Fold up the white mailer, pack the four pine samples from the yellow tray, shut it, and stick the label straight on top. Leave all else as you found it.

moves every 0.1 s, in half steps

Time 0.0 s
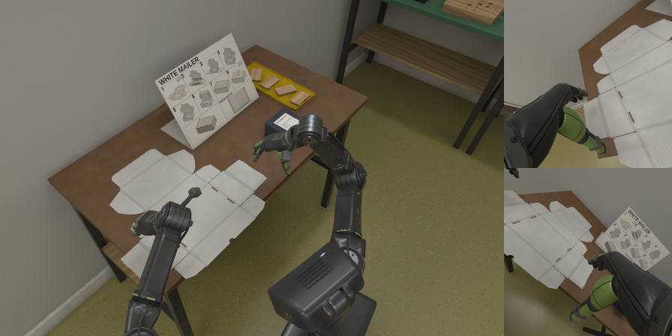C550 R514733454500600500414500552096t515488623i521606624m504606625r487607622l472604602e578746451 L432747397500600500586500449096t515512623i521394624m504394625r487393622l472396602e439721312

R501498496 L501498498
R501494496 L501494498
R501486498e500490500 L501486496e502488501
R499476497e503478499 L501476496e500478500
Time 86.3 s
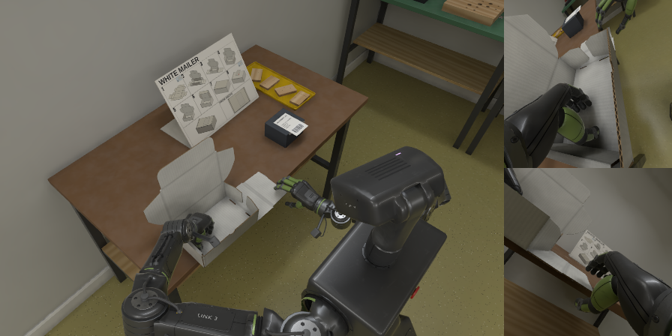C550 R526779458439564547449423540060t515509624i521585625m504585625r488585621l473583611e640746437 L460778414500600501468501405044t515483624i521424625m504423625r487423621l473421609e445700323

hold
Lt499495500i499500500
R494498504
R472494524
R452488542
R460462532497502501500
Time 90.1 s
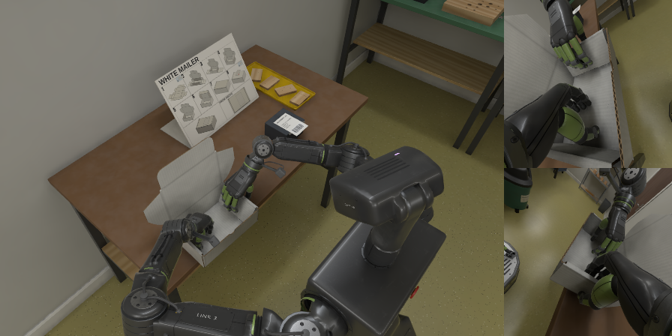C550 R489773443496600496428495430037t515522624i521571625m504578625r488570621l472575609e579735460 L459778414500600500468500405044t515482624i521423625m504423625r487423621l473421609e445700323

Rt500505499m500494500r500499500l500496500 Lt499499500
Rt501510499r500499500
Rt501512498i500497499r500499500
Rt501509498i500495499m500495499r500499500l500498500 Li500498501m499500501
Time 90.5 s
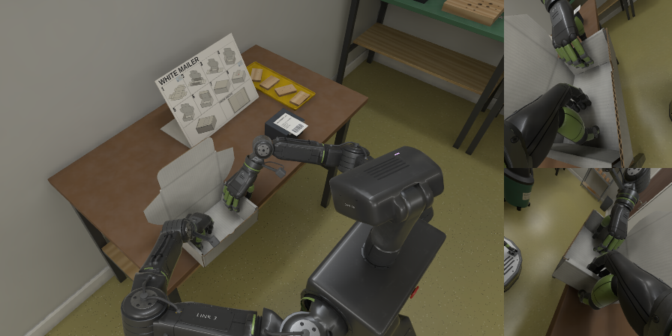C550 R489773444497600497428496430031t515526624i521571625m504573625r488571622l472571609e579734460 L459778414500600500467500405044t515482624i521423625m504423625r487423621l473421609e445700323

Rt500508498i500494499m500496499r500498500l500497500
Rt500507499i499494499m500496499
Rt500507499i499494499m500496500l500498500
Rt500508498i500493499m500496500r500498499l500498500
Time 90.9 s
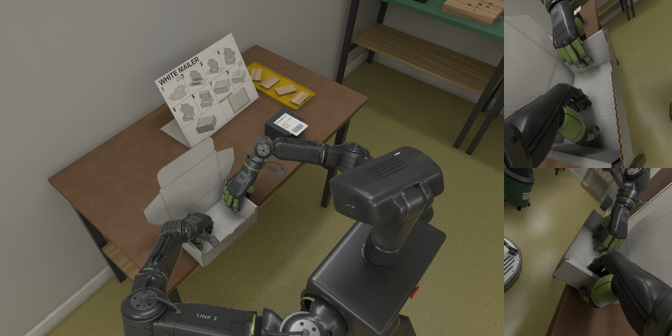C550 R489773444498600497428496431021t516533623i521568625m504569624r488569622l472569609e579734460 L460778414500600501467501405044t515483624i521424626m504424625r487423621l473421609e445700322

R500498500499500502500t501509498i500493499m500496500l500497500 Lt498499500
R501500503493500508500t501511497i500492498m500495499r500498500l500497500
R503502503484500515500t501512496i499491498r500499500l500497500
R503502503480500518500t501514496i499490498m500494499 Lt498499501m500499500
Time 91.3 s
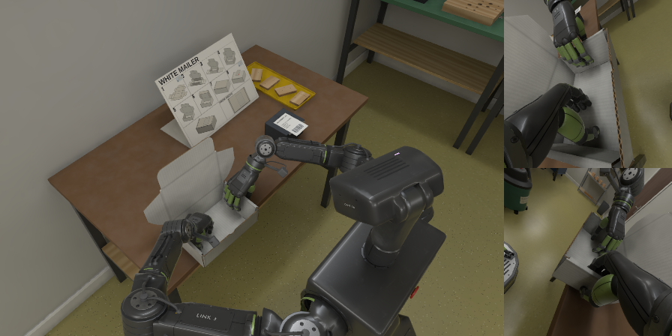C550 R489773444492599491429488431018t516534623i521566625m504567625r488568621l472566609e582736460 L460778414500600501467501405044t515483624i521424626m504424625r487423621l473421609e445700322

R503504503484502515500t501514495m500494498r500498500
R501504503490502509500t501515495i500489497l501498500 Li500497500
Rt502516495i500488497m500494498r500497499
R496500499507500492500t502516495m500494498r500497499
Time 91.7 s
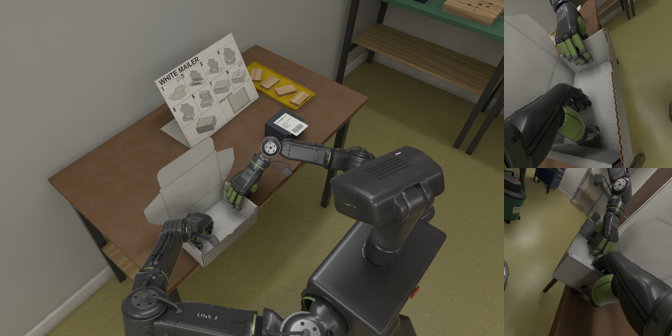C550 R490774445485597484430478432015t516536622i521565625m504566625r488567621l472567609e585739459 L460778414500600500468500405044t515483625i521423625m504423625r487423621l473421609e445700323

R494500498516500485500t502517494i500488496m500494498r500497499
R495498496520500482500t502519493i499487496m501493498l500497499 Lt498500500
R495498496516502485500t502521492i499486496m501493498
R496500499510502491500t502522491i499486496
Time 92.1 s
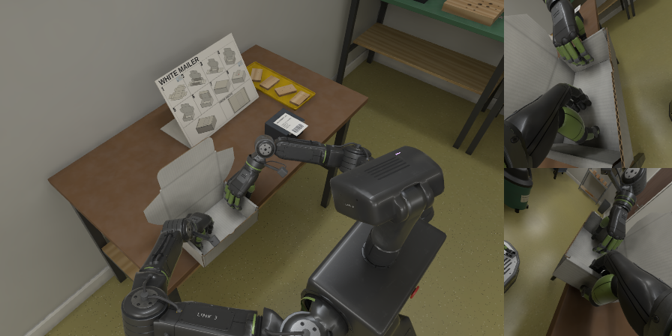C550 R490773444495600495428493431013t516536623i521563625m504564625r488565621l473564609e580735460 L460778414500600500468500405044t515483625i521423625m504423625r487423621l473421609e445700323

R498500499t502524490i500486495m500493498
R498500499501500498500t503526489i500485495m500492498r500498500
Rt503527488
Rt503528487i499485494m500492497
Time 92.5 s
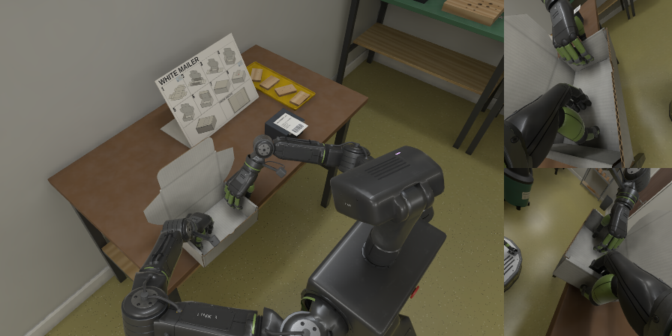C550 R490774445498600498428497431005t516539622i522558624m504560624r488563621l473563608e580734460 L460778414500600500468500405045t515483625i521424625m504424625r487423621l473421609e445700323

Rt503527487i499488496m500493498r500498500 Lm501500500
Rt503527487i499486495r500498500 Lt499500499
Rt503528485m500492497r500498500 Li501497500m501499500
R498500495493498508500t503530485i498484494r500498500
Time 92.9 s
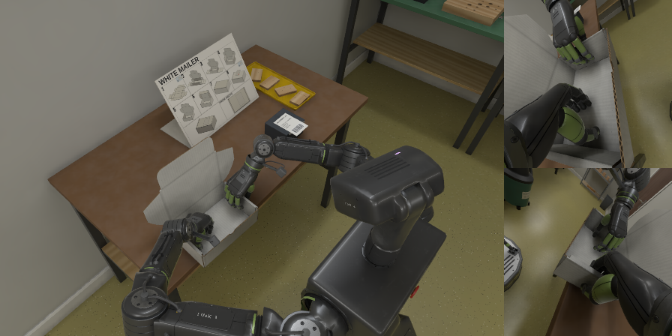C550 R490774445498600498428497431004t516539622i522558624m504559624r488561621l473563608e580734460 L460778414500600501468500405045t515484624i521424625m505424625r487423621l473421609e445700323

R499502497483498517500t503531483i498484493m500491496r500497499 Lt499499500
R501502498477500521500 Lt499500501i500497501m499499501
R500504500479502522500t504533482i499483492r500497499 Lt500493500i500502500m499501500
R499504497486500514500e517512496 Lt501486499i500506500m499503500
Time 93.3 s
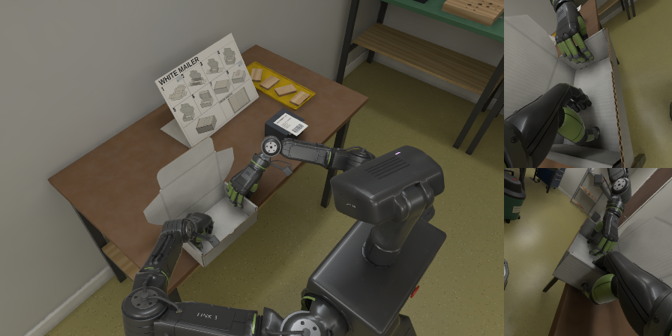C550 R490774445483597483430476433003t516540622i521558625m503559625r487561621l472565609e585739459 L460778414500600501468501405045t515484624i521424625m504424625r487423621l473421609e445700323

Rt505533481i499482491m501490495l500498500 Lt501482497i500508499m500504499
R492502493505500493500 Lt501485498i500507499
R491500490516502485500t505534480i499480491m501489495r501496499 Lt500490499i500505500m500501500
R493498491520502480500 Lt500503501i500502501m500498501
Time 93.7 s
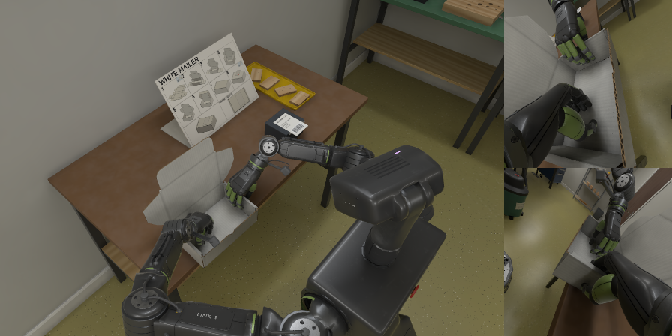C550 R490774445490599490429485431003t517540622i525557624m504559625r488561621l473563609e584737460 L460778415500600502468502405028t516470622i521427624m504427624r487423621l473421609e445700322

R493498491520500480500 Lt499506502i500500501
R495498492513500488500t504535479r500496499l500498500 Lt499508502i500499501m500497501
R498498493506500496500 Lt499509501i500498500
hold
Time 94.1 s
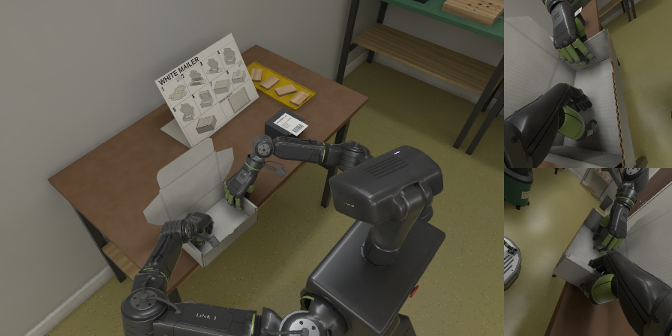C550 R489773445497600498428496431003t518539623i527556624m504558624r488560621l473562609e580734461 L460778414501600502468502405029t516471622i521427625m504426625r487423621l473421609e445701322

Lt499510501i500497500
R500500496501500498500 Lt499510502
R498502493508500490500t503537478i493481491l500499500 Li500497501
R497506490518500481500
